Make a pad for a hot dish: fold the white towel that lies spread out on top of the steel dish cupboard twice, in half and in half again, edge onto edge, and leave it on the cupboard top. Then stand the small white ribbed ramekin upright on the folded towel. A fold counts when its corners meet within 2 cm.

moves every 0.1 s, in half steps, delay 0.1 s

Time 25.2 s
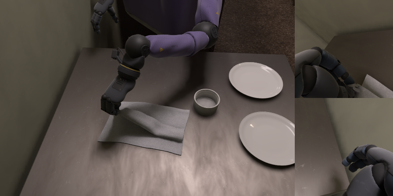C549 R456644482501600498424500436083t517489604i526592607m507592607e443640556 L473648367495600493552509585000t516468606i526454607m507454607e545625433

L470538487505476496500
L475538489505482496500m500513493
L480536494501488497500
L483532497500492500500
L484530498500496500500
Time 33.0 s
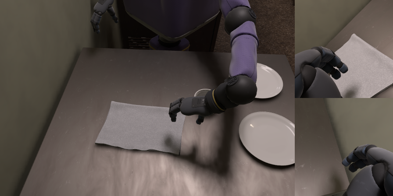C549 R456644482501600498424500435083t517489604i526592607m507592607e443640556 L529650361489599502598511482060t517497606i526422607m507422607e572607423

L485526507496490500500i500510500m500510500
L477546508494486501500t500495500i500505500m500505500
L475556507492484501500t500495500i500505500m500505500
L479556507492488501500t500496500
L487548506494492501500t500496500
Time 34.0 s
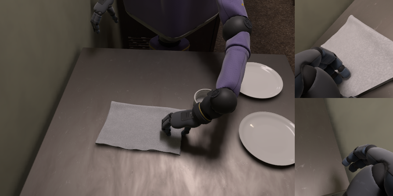C549 R456644482501600498424500435083t517489604i526592607m507592607e443640556 L523669362489599494599510494032t517483605i526435606m507435606e574618428

L502502504t499505500i500496500
Lt499505500m500497500
Lt499506500i500498500m500498500
hold
Lt500497500i500504500m500504500
Lm500505500
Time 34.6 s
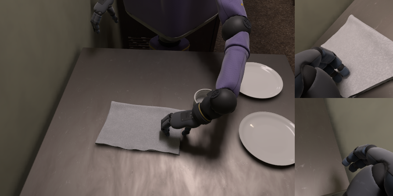C549 R456644482501600498424500435083t517489604i526592607m507592607e443640556 L522669361489599494599511493039t517486605i526431606m507431606e573618427

Li500505500
Lt500496500i500505500m500505500
L500504504i500505500m500505500
Lt500501500i500505500m500505500
Li500505500m500505500
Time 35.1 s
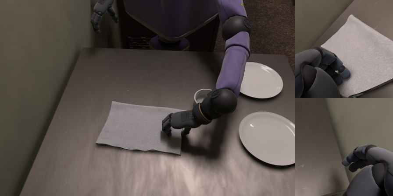C549 R456644482501600498424500435083t517489604i526592607m507592607e443640556 L523669361489599494599511494030t517483605i526438606m507438606e573618427

Li500505500m500505500
Li500505500m500505500
Li500505500m500505500
L502506505i500505500m500505500
Li500505500m500505500
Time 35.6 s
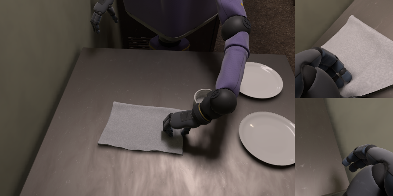C549 R455644482501600498424500436083t517489604i526592607m507592607e443640556 L522669361489599494599511494025t517484605i526444606m507444606e573618427

L504506505i500505500m500505500
Li500505500m500505500
Li500505500m500505500
Li500505500m500505500
Li500504500m500505500
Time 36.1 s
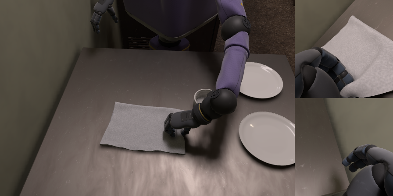C549 R456644482501600498424500435083t517489604i526592607m507592607e443640556 L522669361488599494599511494018t517484605i526451606m507451606e573618427

Li500504500m500504500
Li500504500m500504500
Li500499500m500504500
Lm500504500
Lt500492500i500502499m500501500
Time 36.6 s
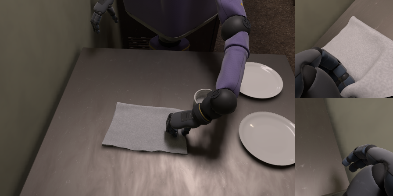C549 R456644482501600498424500435083t517489604i526592607m507592607e443640556 L522669361488599494599511494014t517485605i526456606m507456606e573618427

L502506505t501480497i500509495m500505498
Lt502469491i500516490m500509495
Lt503467488i500520488m500511495
L504504505t503470488
Lm500511495
Lt503469487i500520487m500512494
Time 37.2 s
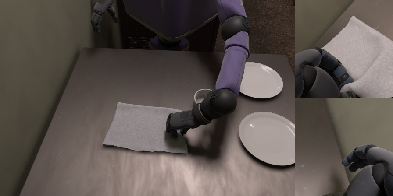C549 R456644482501600498424500435083t517489604i526592607m507592607e443640556 L522669361489599494599511494003t517477605i526458605m507458605e573618427

Lt503468487i500521487m500513494
hold
L499492507i500521487
L493474508499500498500t504466486
L480456509497500499500
L468442512496502500500
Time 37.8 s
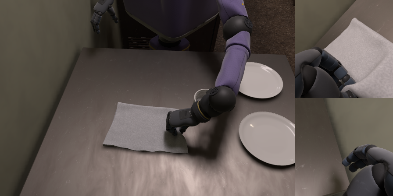C549 R456644482501600498424500435083t517489604i526592607m507592607e443640556 L520665362489599493599510494003t517478606i526460606m507460606e575617427

L458442514496502500500
L451448513t504465485
L443458515498500501500
L439466515496502502500
L437472515
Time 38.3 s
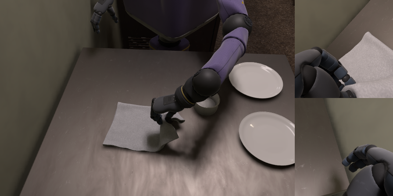C549 R455644482501600498424500436083t517489604i526592607m507592607e443640556 L506653364489599490599510492003t517478606i526459606m507459606e571615426

L435478516496502500500
L434486519
L433492517
L437496515496500502500
L443498515
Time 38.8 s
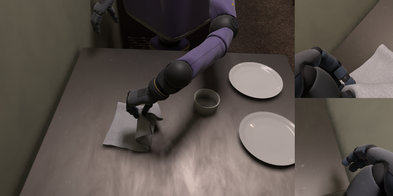C549 R455644482501600498424500435083t517489604i526592607m507592607e443640556 L488650367489599488599510491003t517478606i526459606m507459606e560615425

L464498512497500499500
hold
L500498504
hold
hold
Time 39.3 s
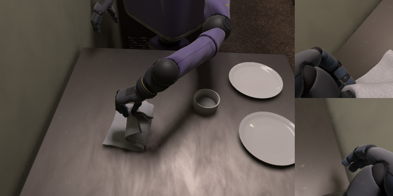C549 R456644482501600498424500435083t517489604i526592607m507592607e443640556 L483651368489599487599510491003t517478606i526459606m507459606e556616426

hold
hold
hold
L491510509498500501500
L481524511496502502500
L479532512496502500500
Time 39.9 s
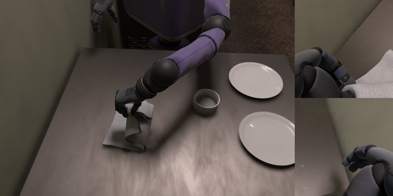C549 R456644482501600498424500435083t517489604i526592607m507592607e443640556 L483652369489598486599510491003t517478606i526459606m507459606e556616426

L481530511496500500500
L484530509496500502500
L490528507
L494524505497500499500
L494520507
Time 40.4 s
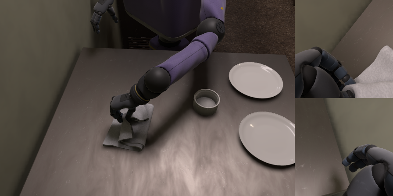C549 R456644482501600498424500435083t517489604i526592607m507592607e443640556 L478661370488598484599510490003t517478606i526459606m507459607e552620428

L496510506
L500500504498500501500
hold
hold
hold
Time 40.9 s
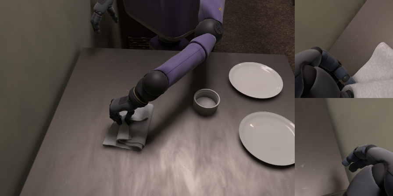C549 R456644482501600498424500435083t517489604i526592607m507592607e443640556 L477664371489598482599510489003t517478606i526459606m507459606e551621429

Lt503470488i500516489m500508495
L499492503t501488497i500496498m500490500
Lt500511500i500476501m500471501
L502490504t500520500i500466500m500468500
L502482504t500526500i500468499m500471500
L502472504t500516499i500482498m500483498
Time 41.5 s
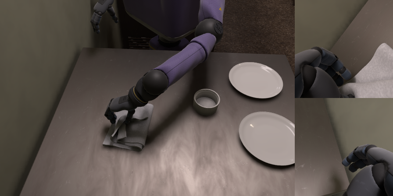C549 R456644482501600498424500435083t517489604i526592607m507592607e443640556 L477662371489598482599510489048t517492606i526428607m507428607e552620429

L503456501t500506499i500493499m500493499
L506444499i500499500m500499500
L514436492t500499500
L524436480
L533440472
